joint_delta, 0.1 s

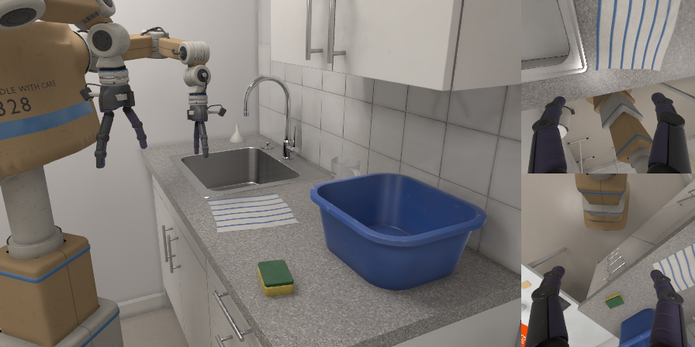R joints 117 -16 -93 88 -80 26 106, 283 38 297, 0 0 -100, 0 100 0, 126, tips 0 -74 146, 0 74 147. L joints 71 95 -77 124 -74 5 -111, 243 454 173, 9 -19 -98, 64 -74 20, 126, tips 0 75 146, 0 -74 147. Torso joints 687. Camera 892 -703 567, -34 88 -34, 93 36 -1

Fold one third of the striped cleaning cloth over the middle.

R501500501500499501500500 L521459479507485473528500
